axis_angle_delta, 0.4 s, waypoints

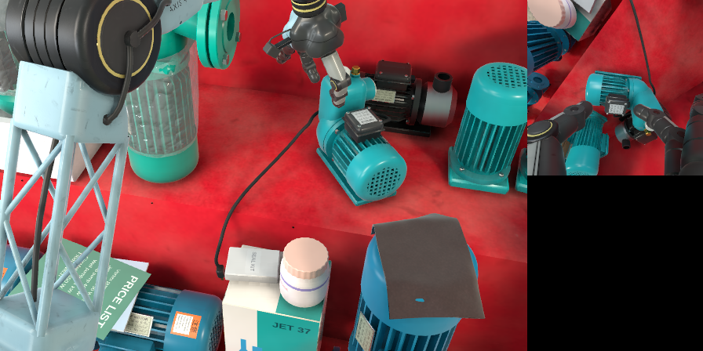R 814 -220 294, 18 -19 -97, 76 65 2, 64, tips 0 -48 176, 30 121 161, 0 40 178, -30 121 161. Camera -143 -318 906, 73 17 -67, 23 -97 0

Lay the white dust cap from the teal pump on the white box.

position: 9.9 -1.4 0.4; rotation: -0.34 -0.28 -0.90 7.2; gripper: 5.7; thumb: 0.0 0.5 0.0; index: 0.0 0.4 -0.4; middle: 0.0 -0.3 0.0; ring: 0.0 0.4 -0.4
